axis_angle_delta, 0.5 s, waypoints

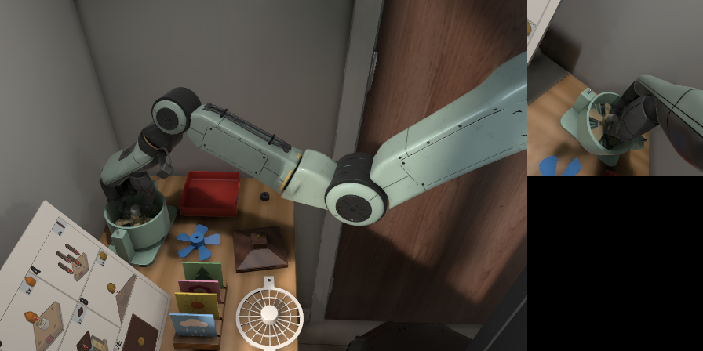R 764 -162 835, -1 -2 -100, 100 1 -1, 7, tips 20 37 149, 21 74 150, 8 53 78, -13 50 69. Base. Camera 468 411 1426, 3 -76 -65, -100 -4 0

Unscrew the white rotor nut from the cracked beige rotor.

position: 0.0 0.0 0.0; rotation: 0.00 0.00 1.00 26.7; gripper: 0.0; thumb: 0.0 0.6 -0.1; index: 0.0 -0.5 -0.2; middle: 0.0 -0.1 0.1; ring: 0.0 0.0 0.0
base: 0.0 0.0 0.0
